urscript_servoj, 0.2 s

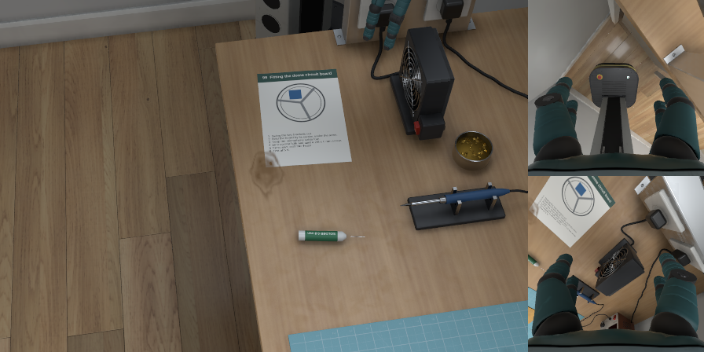R joints -17 64 3 118 -119 89 111, 352 -385 205, 0 1 -100, -4 100 1, 112, tips 19 -66 131, 19 66 131, -19 66 131, -19 -66 131. L joints 5 -8 -40 90 -3 -99 130, 348 -17 100, 0 0 -100, 0 -100 0, 112, tips 19 66 131, 19 -66 131, -19 -66 131, -19 66 131. Torso joints 832. Camera 732 -1248 1121, -33 44 -83, 80 60 -1
servoj([-0.3002, 1.1150, 0.0526, 2.0544, -2.0771, 1.5448, 1.9387]) # right
rq_move(0) # right
set_thumb([0.019, -0.066, 0.131]) # right
set_index([0.019, 0.066, 0.131]) # right
set_middle([-0.019, 0.066, 0.131]) # right
set_ring([-0.019, -0.066, 0.131]) # right
servoj([0.0787, -0.1400, -0.6911, 1.5695, -0.0576, -1.7198, 2.2634]) # left
rq_move(0) # left
set_thumb([0.019, 0.066, 0.131]) # left
set_index([0.019, -0.066, 0.131]) # left
set_middle([-0.019, -0.066, 0.131]) # left
set_ring([-0.019, 0.066, 0.131]) # left
set_torso([0.832])

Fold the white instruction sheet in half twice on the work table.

servoj([-0.5335, 1.1171, 0.2241, 2.0421, -2.0665, 1.4454, 1.7188]) # right
servoj([0.0781, -0.1397, -0.6916, 1.5723, -0.0581, -1.7221, 2.2636]) # left
